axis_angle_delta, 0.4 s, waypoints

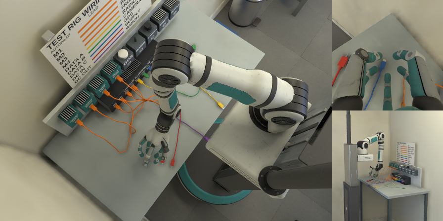R 321 336 926, -14 74 -66, 97 -2 -23, 52, tips 0 -34 147, 32 -11 147, 20 27 146, -20 28 147, -32 -11 146. Base. Camera 192 420 2126, 16 -24 -96, -79 -61 2

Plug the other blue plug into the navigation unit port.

position: 0.5 2.0 -4.2; rotation: 0.04 -0.01 1.00 7.8; gripper: 5.2; thumb: 0.0 0.1 -0.1; index: -0.1 0.1 0.0; middle: 0.0 0.0 0.0; ring: 0.1 -0.1 0.0; little: 0.0 0.0 0.0
base: 0.0 0.0 0.0
